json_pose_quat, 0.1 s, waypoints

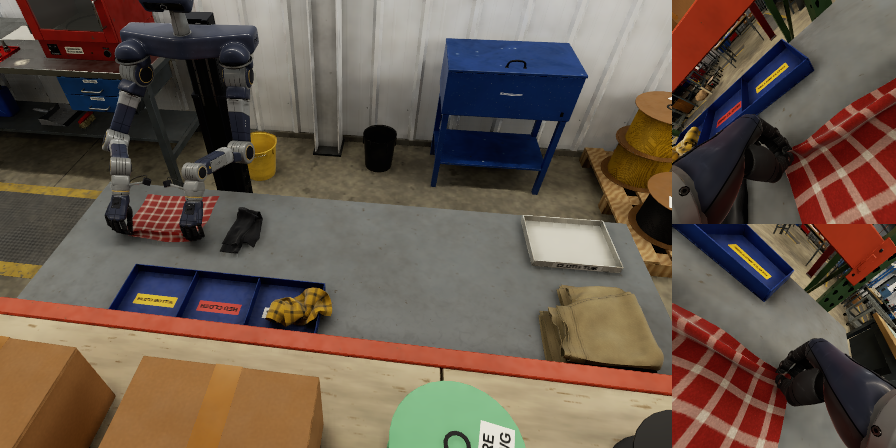R 613 -128 25, 1 0 -100, 100 -1 1, 0, tips 20 49 120, 22 61 126, 4 51 122, -12 52 122, -28 54 109. L 619 121 25, 1 0 -100, -100 1 -1, 0, tips 19 -47 121, 21 -60 126, 5 -51 123, -12 -51 122, -28 -52 110. Base. Camera 1683 791 1183, -71 -9 -70, -11 99 -2
{"right": {"position": [0.613, -0.128, 0.025], "rotation": [0.004, 0.711, 0.703, 0.002], "gripper": 0.000, "thumb": [0.020, 0.049, 0.120], "index": [0.022, 0.061, 0.126], "middle": [0.004, 0.051, 0.122], "ring": [-0.012, 0.052, 0.122], "little": [-0.028, 0.054, 0.109]}, "left": {"position": [0.619, 0.121, 0.025], "rotation": [0.002, -0.703, 0.711, -0.004], "gripper": 0.000, "thumb": [0.019, -0.047, 0.121], "index": [0.021, -0.060, 0.126], "middle": [0.005, -0.051, 0.123], "ring": [-0.012, -0.051, 0.122], "little": [-0.028, -0.052, 0.110]}, "base": [0.000, 0.000, 0.000]}

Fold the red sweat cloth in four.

{"right": {"position": [0.603, -0.128, 0.046], "rotation": [0.006, 0.712, 0.702, 0.003], "thumb": [0.021, 0.075, 0.104], "index": [0.019, 0.034, 0.114], "middle": [0.005, 0.045, 0.120], "ring": [-0.012, 0.051, 0.122], "little": [-0.028, 0.053, 0.109]}, "left": {"position": [0.608, 0.120, 0.046], "rotation": [0.002, -0.703, 0.711, -0.003], "thumb": [0.021, -0.076, 0.102], "index": [0.020, -0.034, 0.115], "middle": [0.005, -0.045, 0.120], "ring": [-0.012, -0.050, 0.122]}}
